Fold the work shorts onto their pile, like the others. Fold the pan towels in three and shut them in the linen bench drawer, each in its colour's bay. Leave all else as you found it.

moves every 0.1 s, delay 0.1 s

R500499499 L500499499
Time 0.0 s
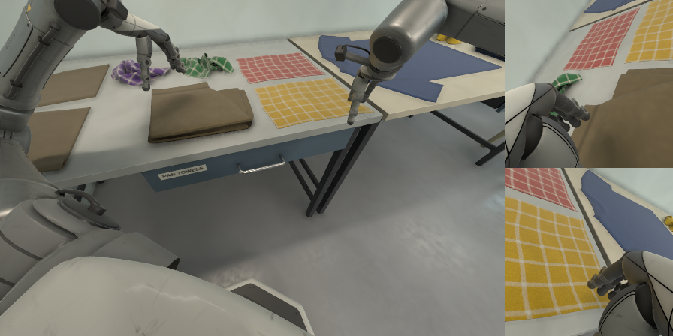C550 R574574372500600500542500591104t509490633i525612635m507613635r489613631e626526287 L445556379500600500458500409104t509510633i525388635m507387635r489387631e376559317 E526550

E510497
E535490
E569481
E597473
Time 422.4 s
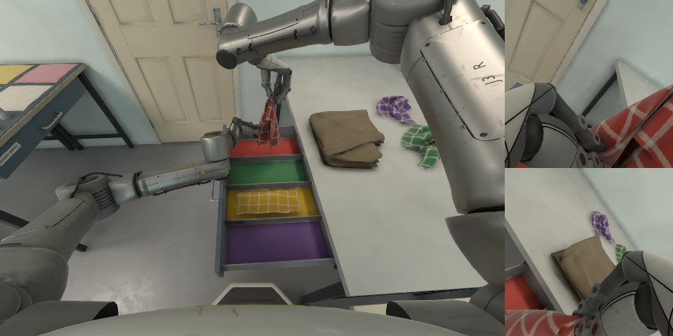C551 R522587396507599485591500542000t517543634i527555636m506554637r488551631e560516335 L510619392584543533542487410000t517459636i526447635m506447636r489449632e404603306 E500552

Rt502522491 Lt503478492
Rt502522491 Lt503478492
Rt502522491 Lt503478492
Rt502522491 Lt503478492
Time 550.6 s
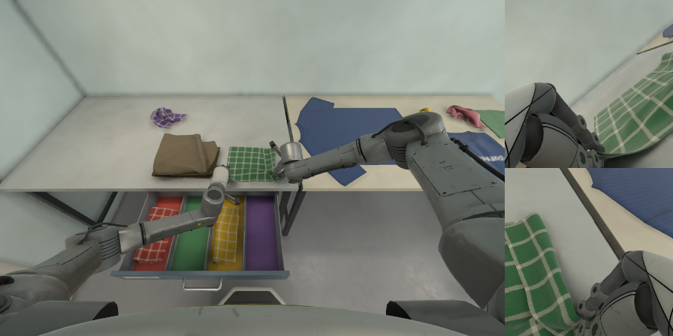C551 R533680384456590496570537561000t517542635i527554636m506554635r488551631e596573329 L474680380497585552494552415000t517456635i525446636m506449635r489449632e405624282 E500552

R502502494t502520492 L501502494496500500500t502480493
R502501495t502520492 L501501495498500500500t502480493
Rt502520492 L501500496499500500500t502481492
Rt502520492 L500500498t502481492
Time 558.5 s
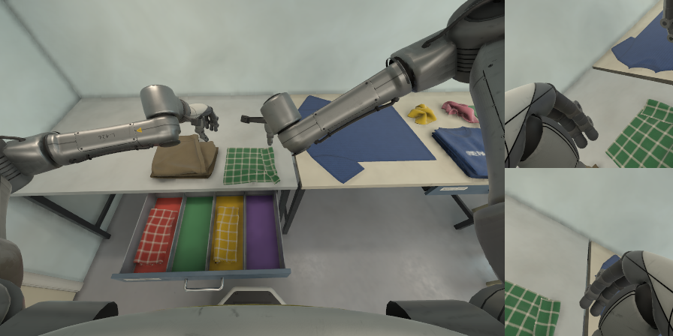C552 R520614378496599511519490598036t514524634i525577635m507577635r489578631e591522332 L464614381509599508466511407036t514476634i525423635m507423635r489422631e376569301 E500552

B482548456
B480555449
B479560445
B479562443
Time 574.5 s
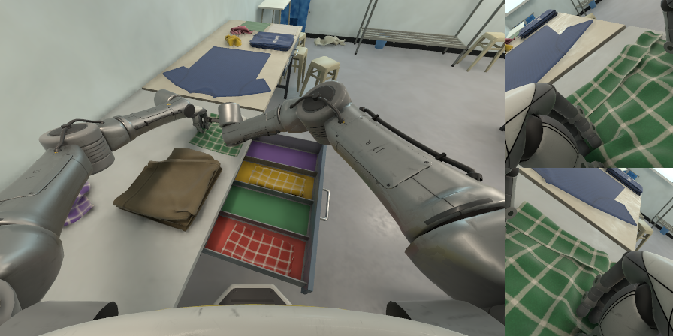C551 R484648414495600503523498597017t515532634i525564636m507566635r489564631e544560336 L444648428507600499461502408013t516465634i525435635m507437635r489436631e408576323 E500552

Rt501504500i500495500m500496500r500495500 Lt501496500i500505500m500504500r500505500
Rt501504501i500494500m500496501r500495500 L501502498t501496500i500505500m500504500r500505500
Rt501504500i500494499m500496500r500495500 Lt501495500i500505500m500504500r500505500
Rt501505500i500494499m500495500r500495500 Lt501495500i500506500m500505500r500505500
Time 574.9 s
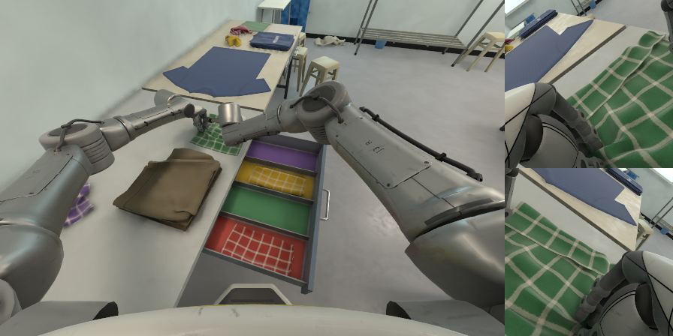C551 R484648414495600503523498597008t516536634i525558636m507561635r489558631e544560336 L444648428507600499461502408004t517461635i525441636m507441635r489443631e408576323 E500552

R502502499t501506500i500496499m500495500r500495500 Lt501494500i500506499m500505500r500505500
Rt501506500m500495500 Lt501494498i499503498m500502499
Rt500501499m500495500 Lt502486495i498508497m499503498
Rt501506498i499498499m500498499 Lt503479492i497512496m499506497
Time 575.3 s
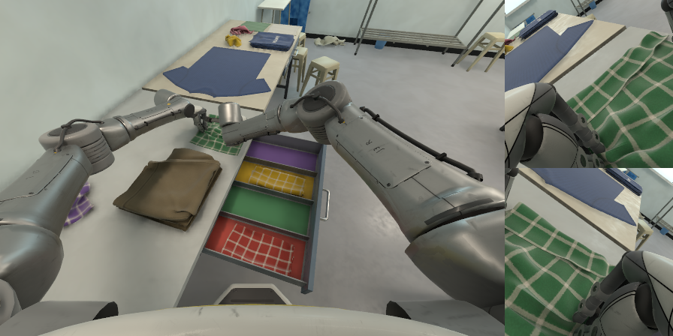C551 R484647415495600503523498597002t516538636i526554636m507557636r489552632e544560336 L444648428507600500461502408000t517460636i526445636m507444636r489448632e408576323 E500552

Rt502513496i498494498m499497498 Lt503477492i497513496
Rt503521494i497491497m499496498 Lt503477492
Rt503524492i497488495m499494497 Lt503477492m500506497
R501502499t503522492 Lt503477491
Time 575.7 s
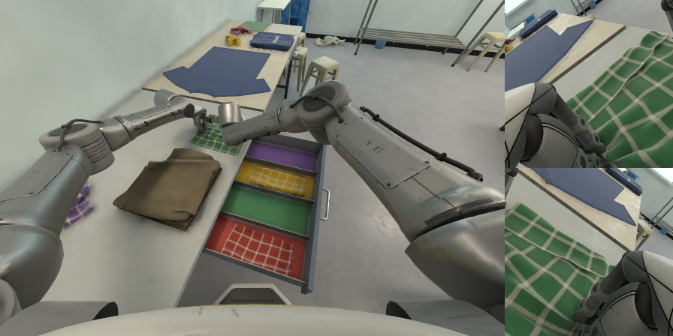C551 R484647414495600503523498597000t517539635i525555636m506555635r489551632e544560336 L444648428507600500461502408000t517460635i526446636m506444635r489449632e408576323 E500552

Rt502522492 Lt503477491
R501499498t502522492 L501500498t503477491
R502496498t502522492 L501497498t503477491
R502493499t502521492 L502493498t503477491
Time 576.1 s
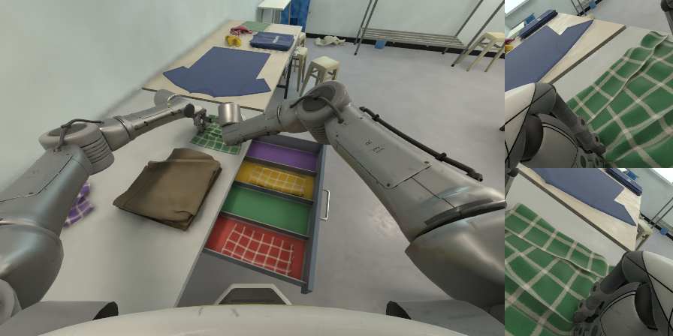C551 R484647414495600503523498597000t517540635i526554636m506555635r489551632e544560336 L444648428507600499461502408000t517459635i526446636m507444635r489449632e408576323 E500552

R501489498t502521492 L502488498t503477491
R501485497500499499500t502521492 L501484498t503477491
R502484497t502521492 L501484497t503477491
R502484499t502521492 L501484498t503477491
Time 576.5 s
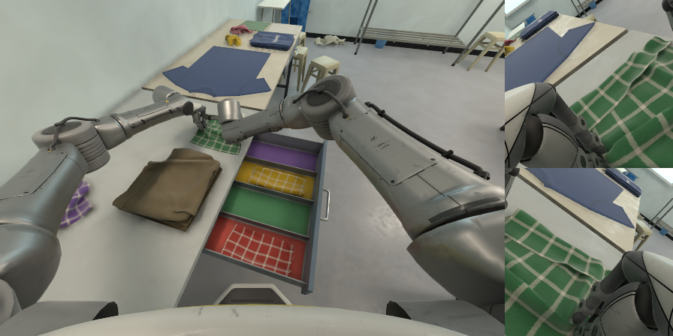C551 R484644414496600503523498597000t517540635i526554636m506555635r489551632e546556336 L444644427507600499461502408000t517459635i526446636m507445635r489449632e406574322 E500552

R502485499t502521492 L501484499t503477491
R503485500t502521492 L502484500t503477491
R503485500t502521492e500492500 L502485500t503477491
R502485499t502521492e499492500 L501485499t503477491
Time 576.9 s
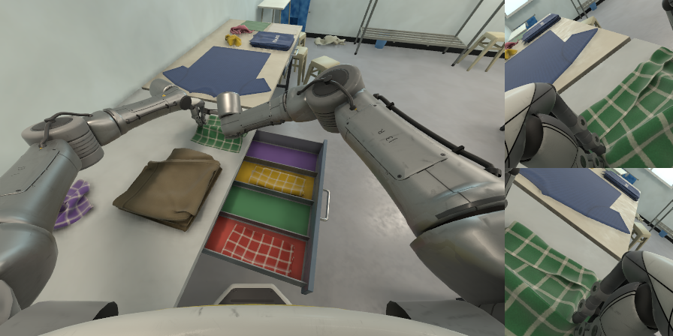C551 R485637414496600503522498597000t517540635i526554636m506555635r489551632e548552337 L444638427507600499461502408000t517459635i526446636m507445635r489449632e404571322 E500552

R502485499t502521492e498491500 L501485499t503477491
R502486499t502521492e498495501 L501486499t503477491
R502488499t502521492e499496500 L501488500t503477491
R502491500t502521492 L501491499t503477491
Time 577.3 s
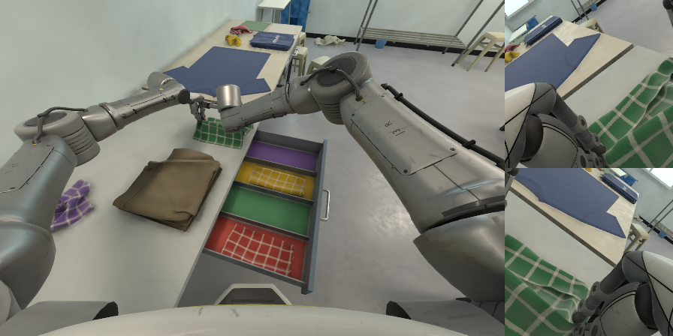C551 R485632414496600503522498597000t517540635i526554636m506555635r489551632e549547337 L444632428507600499461502408000t517459635i526446636m507445635r489449632e403568322 E500552

R502494500t502521492 L501494499t503477491
Rt502521492 Lt503477491
Rt502521492 L501498498t503477491
Rt502521492 Lt503477492
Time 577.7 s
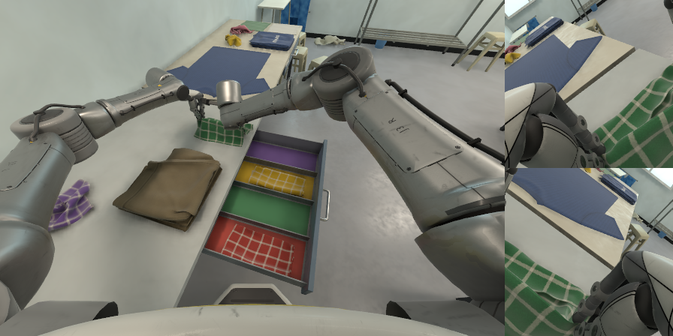C551 R486629415496600503522498597000t517540635i526554636m506555635r489551632e549545337 L444630428507600499461502408000t517459635i526446636m507444635r489449632e403567323 E500552

Rt502521492 Lt503477492
Rt502521492 Lt503477491
Rt502521492 Lt503477491i496512495
Rt502521492 Lt503477491m499507497
R501498499t502521492 Lt503477491
R501496499t502521492e497502499 L501496498t503477491e506497504
R501490498t502521492e497496499 L501490498t503477491e506491504
R501484498t502521492e497489500 L501483498t503477491e507485503
R501477498t502521492e497483499 L501477498t503476491e507480503
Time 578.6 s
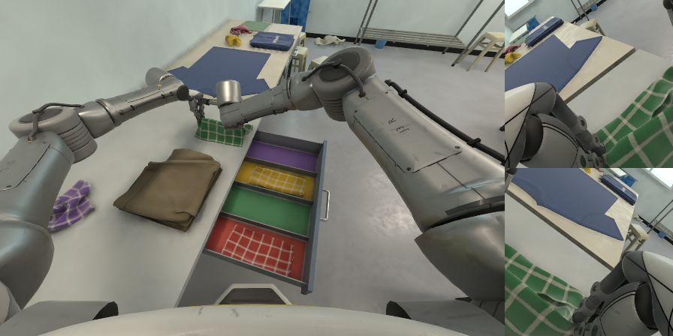C552 R486629414496600503522498597000t517540635i526554636m506555635r489551632e549544337 L444630428507600499461502408000t517460635i526446635m506445635r489449632e403565322 E500552

R501473498t502521492e497479500 L501472498t503476491e506476503
R502469499t502521492e498477500 L501469498t503476491e505475503
R502471499t502521492e498478500 L501471498t503476491e506476503
R501475498t502521492e497481500 L501475498t503476491e507478503
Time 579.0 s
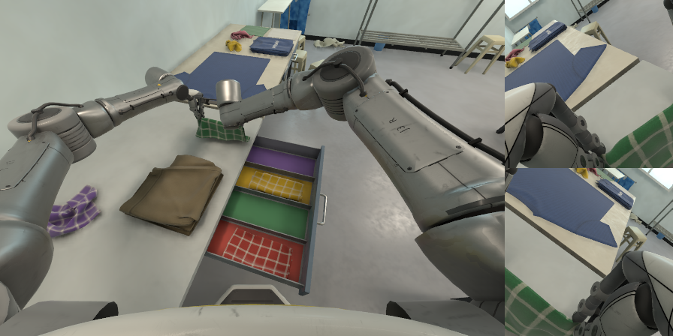C551 R486628415496600503522498597000t517540635i526554636m506555635r489551632e550543337 L444629428507600499461502408000t517460635i526446635m506445635r489449632e402564323 E500552

R501477498t502521492e496482499 L501476498t503476491e507479503
R501477498t502521492e496481499 L501476498t503476491e507479503
R501476498t502521492e496481499 L501476498t503476491e507478503
R501476498t502521492e496482499 L501476498t503476491e507479503
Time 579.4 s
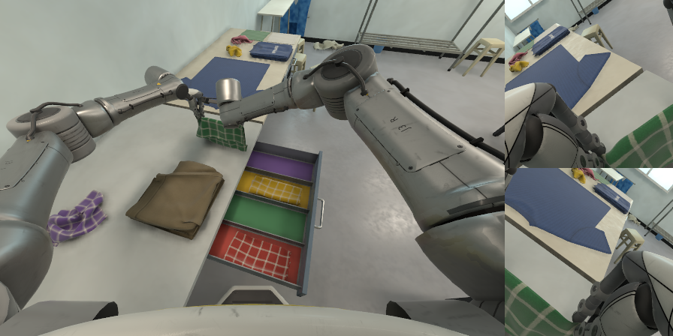C551 R486628414496600503522498597000t517540635i526554636m506555635r489551632e550545337 L444629428507600499461502408000t517460635i526446635m506445635r489449632e402566322 E500552

R501476499t502521492e497482500 L501474498t503476491e507478503
R502478499t502521492e496483499 L502477498t503476491e507479503
R502482498t502521492e495485499 L502482498t503476491e509481504
R501489498t502521492 L501489498t503476491
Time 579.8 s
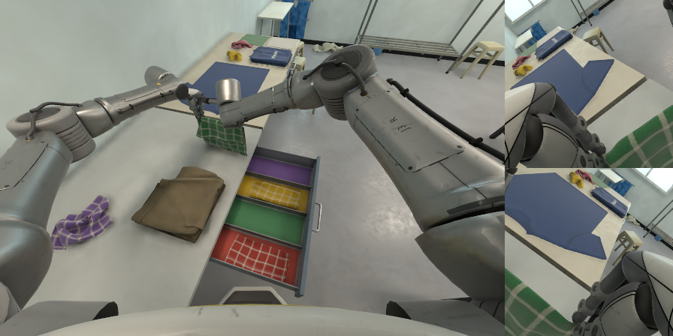C551 R486628415496600503522498597000t517540635i526554636m506555635r489551632e550545337 L444629428507600499461502408000t517460635i526446635m506445635r489449632e402566322 E500552

Rt502521492 Lt503476491
Rt502521492 Lt503476491
Rt502521492 Lt503476491
Rt502521492 Lt503476491
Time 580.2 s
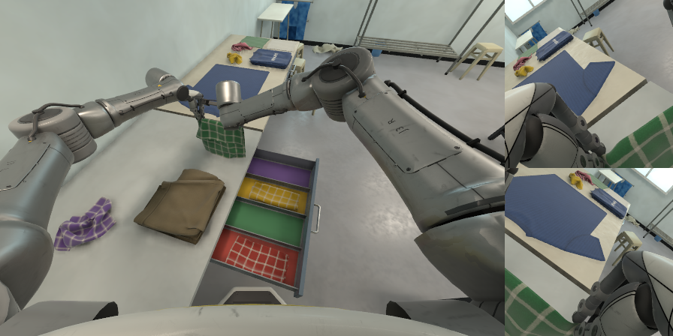C551 R485629414496600503522498597000t517541635i526554636m506555635r489551632e549546337 L444630428507600499461502408000t517460635i526446635m506445635r489449632e403566322 E500552

Rt502521492 Lt503476491
R502498498t502521492 Lt503476491
Rt502521492 Lt503476491
Rt502521492 Lt503476491
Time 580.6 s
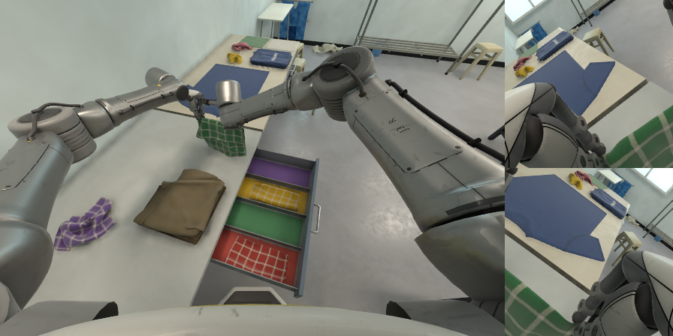C551 R486629414496600503522498597000t517540635i526554636m506555635r489551632e549545337 L444630428507600499461502408000t517460635i526446635m506445635r489449632e402566322 E500552

Rt502521492 Lt503476491
Rt502521492 Lt503476491
Rt502521492 Lt503476491
Rt502521492 Lt503476491 B499500497
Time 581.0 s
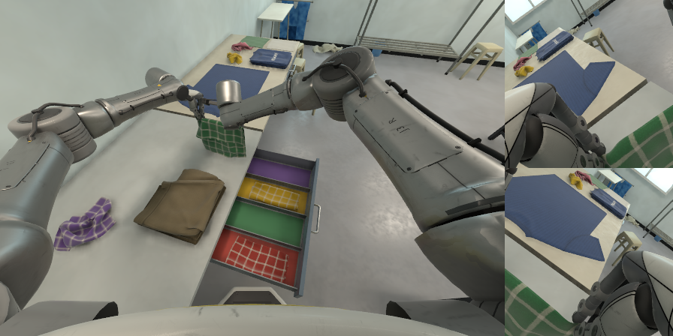C551 R486629414496600503522498597000t517540635i526554636m506555635r489551632e549545337 L444630428507600499461502408000t517460635i526446635m506445635r489449632e402566322 E500552

Rt502521492 Lt503476491 B497501486
Rt502521492 Lt503476491 B493503469
Rt502521492 L503498498500500501500t503476491 B488505453
Rt502521492 Lt503476491 B485506442
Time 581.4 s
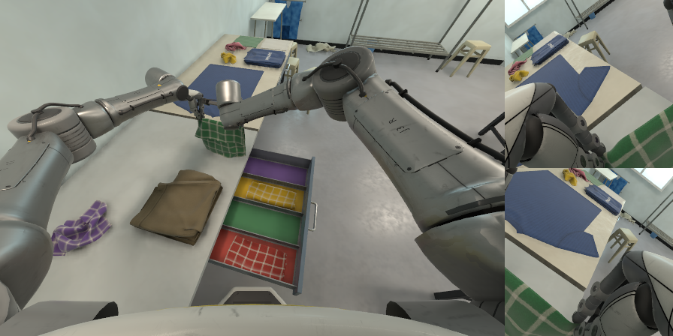C552 R486629414496600503522498597000t517541635i526554636m506555635r489551632e553545335 L445630428507600499461502408000t517460635i526446635m506445635r489449632e405566323 E500552

R503497497500500501500t502521492 Lt503476491 B485507436
R501498497t502521492 L501497497t503476491 B485506437
Rt502521492 Lt503476491 B487505445
Rt502521492 Lt503476491 B490504458
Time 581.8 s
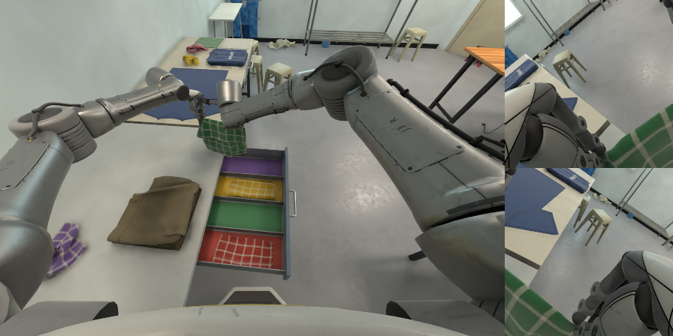C551 R486629414495600503522498597000t517541635i526554636m506555635r489551632e549545338 L444630428506600499461502408000t517460635i526446635m506445636r489449632e402566323 E500552

Rt502521492 Lt503476491 B494503475
Rt502521492 Lt503476492
Rt502521492 Lt503476492
Rt502521492 Lt503476491
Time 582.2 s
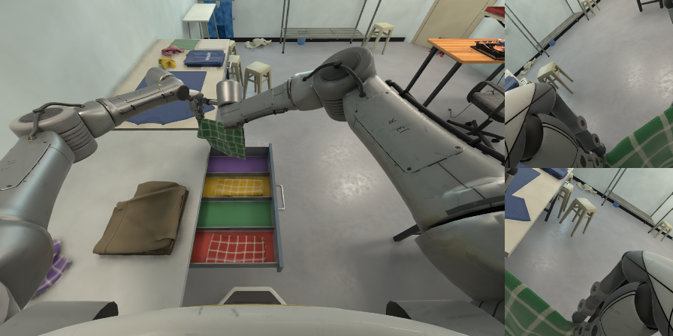C551 R485629415495600503522498597000t517541635i526554636m506555635r489551632e549546338 L444630428506600499461502408000t517460635i526447635m506445636r489449632e402566323 E500552

Rt502521492 Lt503476491i496512495
Rt502521492 Lt503476491
Rt502521492 Lt503476491
Rt502521492 Lt503476491
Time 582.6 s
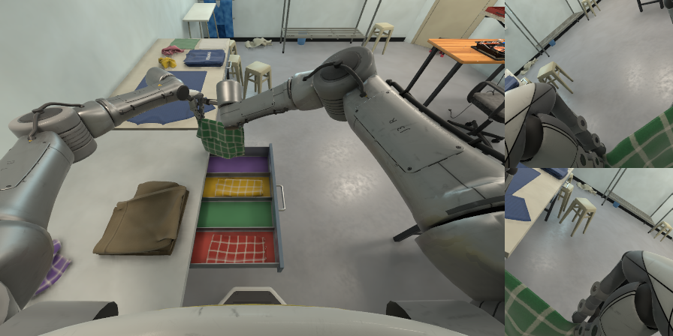C551 R486629414496600503522498597000t517541635i526554636m506555635r489551632e550545337 L444630428506600499461502408000t517459636i526447635m506445636r489449632e403566322 E500552

Rt502521492 Lt503476491
Rt502521492 L501499498t503476491
Rt502521492 Lt503476491
Rt502521492 Lt503476491
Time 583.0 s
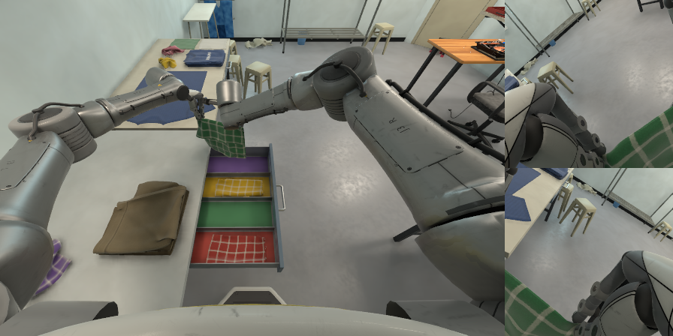C551 R485629414496600503522498597000t517541635i526554636m506555635r489551632e550545337 L444630428506600499461502408000t517459636i526447635m506445636r489449632e403566322 E500552

Rt502521492 Lt503476491
Rt502521492 Lt503476491
Rt502521492 Lt503476491
Rt502521492 Lt503476491
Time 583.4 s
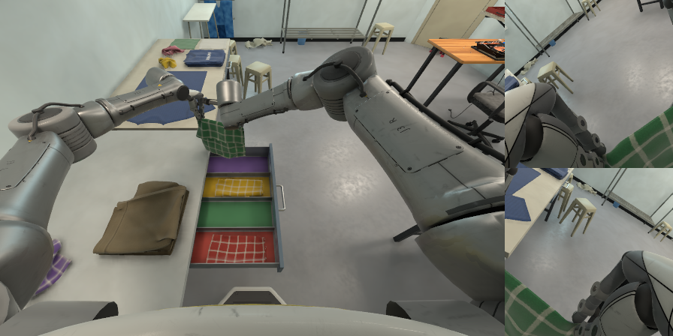C551 R486629414496600503522498597000t517541635i526554636m506555635r489551632e550545337 L444630428506600499461502408000t517459636i526447635m506445636r489449632e403566322 E500552

Rt502521492 Lt503476491
Rt502521492 Lt503476491
Rt502521492 Lt503476491
Rt502521492 Lt503476491
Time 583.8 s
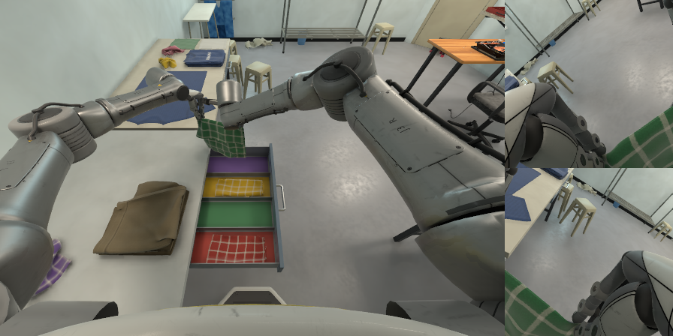C551 R486629414496600503522498597000t517541635i526554636m506555635r489551632e550545337 L444630428506600499461502408000t517459636i526447635m506445636r489449632e403566322 E500552

Rt502521492 Lt503476491
Rt502521492 Lt503476491
Rt502521492 Lt503476491
Rt502521492 Lt503476491
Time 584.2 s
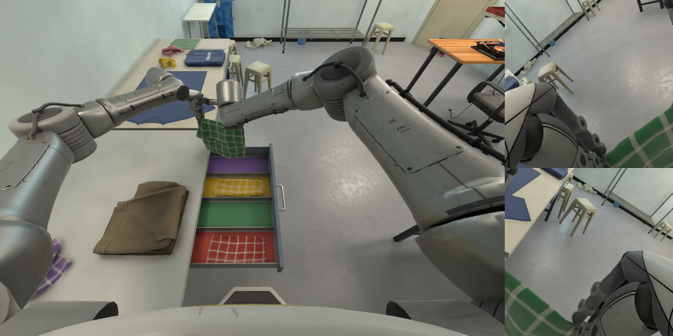C551 R486629414496600503522498597000t517541635i526554636m506555635r489551632e550545337 L444630428506600499461502408000t517459636i526447635m506445636r489449632e403566322 E500552

Rt502521492 Lt503476491
Rt502521492 Lt503476491
Rt502521492 Lt503476491
Rt502521492 Lt503476491
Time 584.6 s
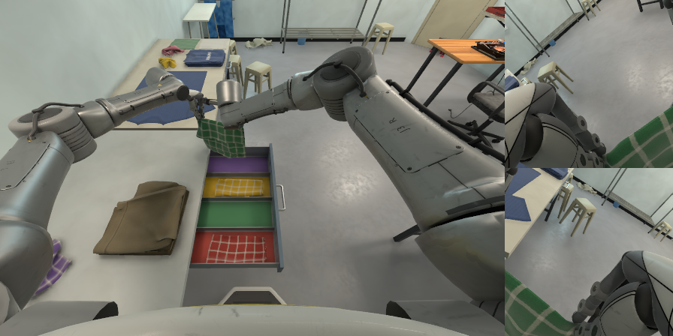C551 R486629414496600503522498597000t517541635i526554636m506555635r489551632e550545337 L444630428506600499461502408000t517459636i526447635m506445636r489449632e403566322 E500552

Rt502521492 Lt503476491
Rt502521492 Lt503476491
Rt502521492 Lt503476491
Rt502521492 Lt503476491
Rt502521492 Lt503476491
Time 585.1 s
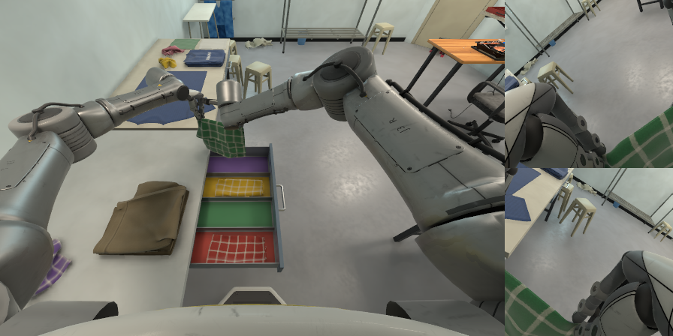C551 R486629414496600503522498597000t517541635i526554636m506555635r489551632e550545337 L444630428506600499461502408000t517459636i526447635m506445636r489449632e403566322 E500552

Rt502521492 Lt503476491
Rt502521492 Lt503476491
Rt502521492 Lt503476491
Rt502521492 Lt503476491
Rt502521492 Lt503476491
R503499497500499500500t502521492 L503498496500499500500t503476491
R505499494500498500500t502521492 L505499492500498500500t503476491
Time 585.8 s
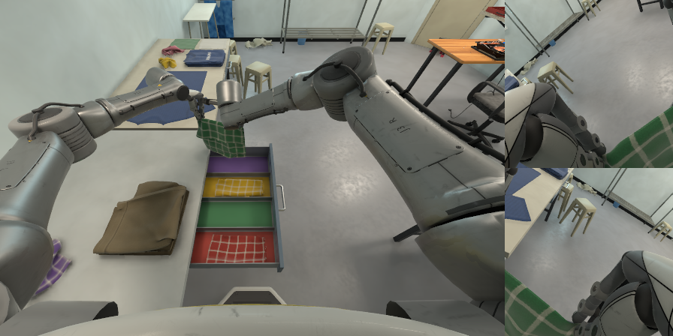C551 R486629414496600503522498597000t517541635i526554636m506555635r489551632e550545337 L444630428506600499461502408000t517459636i526447635m506445636r489449632e403566322 E500552

R508499491500497500500t502521492 L509499487500497500500t503476491
R511499489500496500500t502521492 L512499483500496500500t503476491
R513500487500495501500t502521492 L514500479500495500500t503476491
R514501485499494501500t502521492 L516501476500494500500t503476491
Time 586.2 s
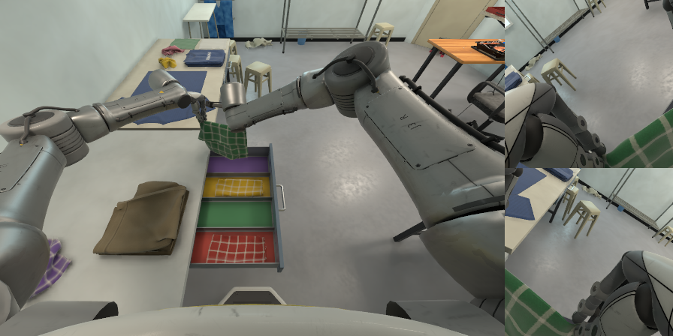C551 R489629411496600503517498598000t517541635i526554636m506555635r489551632e555544338 L448630423506600499466502406000t517459636i526447635m506445636r489449632e399567320 E500552

R515502484499494500500t502521492 L516502474499494500500t503476491
R515502483499494500500t502521492 L516502474499494500500t503476491
R515503483499493500500t502521492e521496499 L513502474500494500500t503476491
R515503484500493500500t502521492e518496499 L512502474500494500500t503476491
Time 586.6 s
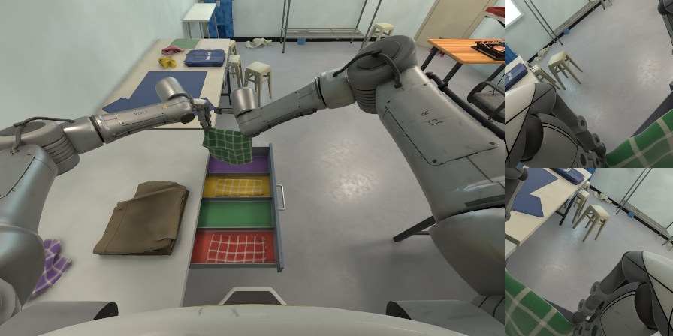C551 R495630405495600502508499600000t517541635i526554636m506555635r489551632e565541338 L454631413506600500475501403000t517459636i526447635m506445636r489449632e394570316 E500552

R515502485500494501500t502521492 L512502473499493500500t503476491
R515502485499494501500t502521492 L513501473499493500500t503476491e497505496
R515503484499493500500t502521492 L512502473499494500500t503476491
R515503484499493500500t502521492 L511502475499494500500t503476491
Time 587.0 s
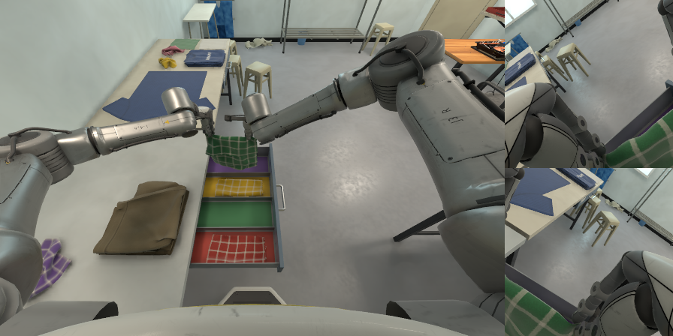C551 R500632399495600501498499600000t517541635i526554636m506555635r489551632e574539338 L459632402506600500485501401000t517459636i526447635m506445636r489449632e390573313 E500552

R515503485499494500500t502521492 L509503476499494500500t503476491
R515504485499495500500t502521492 L509504476499495500500t503476491
R514504484499496500500t502521492 L508503475499497500500t503476491
R512503482t502521492 L507503474t503476491
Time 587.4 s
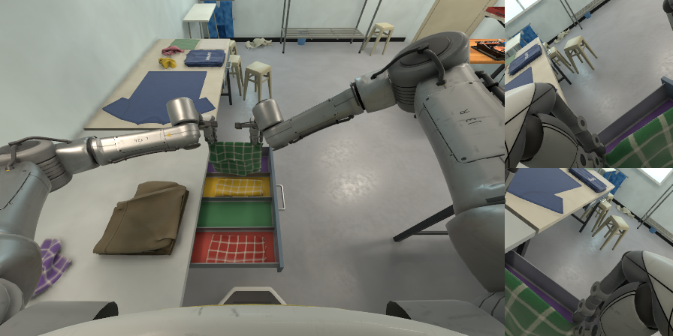C551 R507634392495600500489500599000t517541635i526554636m506555635r489551632e585540336 L464634390507600500493500400000t517459636i526447635m506445636r489449632e388578309 E500552

R509502480t502521492e511499497 L505502474t503476491
R506503477t502521492 L503503473499500500500t503476491e495503494
R504504475499500500500t502521492 L502504473t503476491
R503504474t502521492 L502504473t503476491
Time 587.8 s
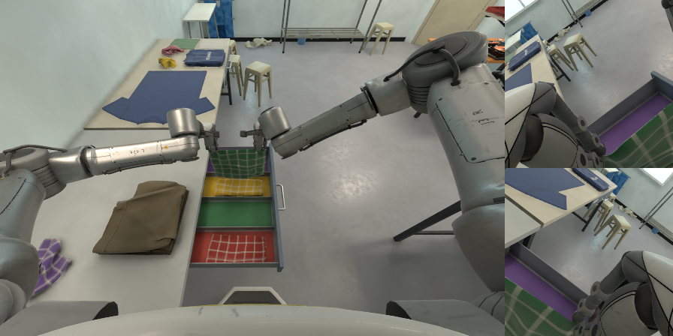C551 R510635384495600500489500599000t517541635i526555636m506555635r489551632e589539335 L465635381507600500494500400000t517459636i526447635m506445636r489449632e385580306 E500552

R502506472t502521492 L501505472t503476491
R501505472499500500500t502521492 L501503473499500500500t503476491
R500505471t502521492e503503500 L500504472t503476491
R499505470499500500500t502521492 L499505472t503476491
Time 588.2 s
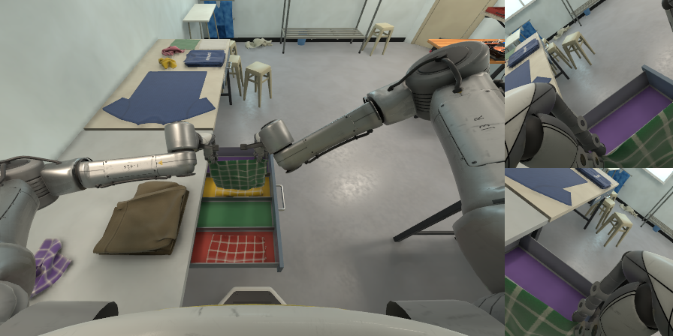C551 R510638373495600499489501599000t517541635i526555636m506555635r489551632e592542335 L466637370507600499494500400000t517459636i526447635m506445636r489449632e382582302 E500552

R497504468t502521492 L498505471498500501500t503476491
R496504467499500500500t502521492 L498505471t503476491e493502492
R497505468t502521492 L498504472499501500500t503476491e492502491
R497507470499500500500t502521492e496508501 L498506471t503476491e491504488
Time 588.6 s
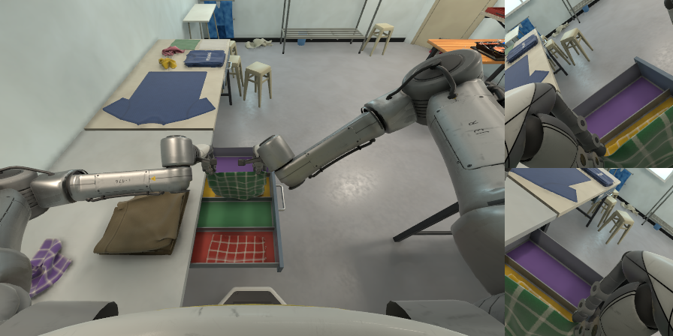C551 R509640360494600498489501599000t517541635i526555636m506555635r489551632e592545335 L465640358506600498494498400000t517459636i526447635m506445636r489449632e379584297 E500552

R497506470t502521492e496509501 L498506471499500500500t503476491
R498505470499500500500t502521492e496509501 L499506471t503476491
R499507470t502521492e496510501 L499506472499500500500t503476491
R500507472t502521492 L500507472t503476491
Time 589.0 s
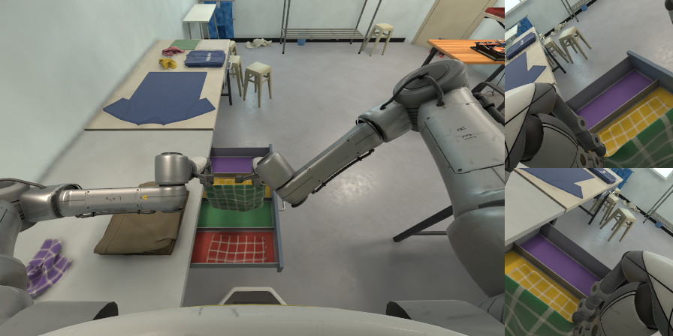C551 R508643347494600497489502599000t517541635i526555636m506555635r489551632e591549335 L464643346507600497494498400000t517459636i526447635m506445636r489449632e376587291 E500552

R500506472499500500500t502521492 L501506471t503476491
R500507470t502521492 L501506468499500500500t503476491
R500507467t502521492e493513501 L501506467t503476491
R501507467499500500500t502521492 L500508468499500501500t503476491
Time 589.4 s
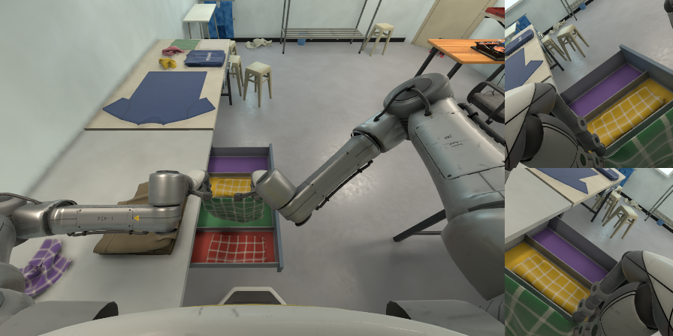C551 R508646335494600496489503599000t517541635i526555636m506555635r489551632e589555335 L464645333507600496494497400000t517459636i526447635m506445636r489449632e374591285 E500552

R501510471t502521492 L500510472t503476491
R501512478499500499500t502521492 L501511478498500500500t503476491e498507491
R501514486t502521492 L501514486t503476491e499506493
R500515492499499500500t502521492 L500516493t503476491e500506494
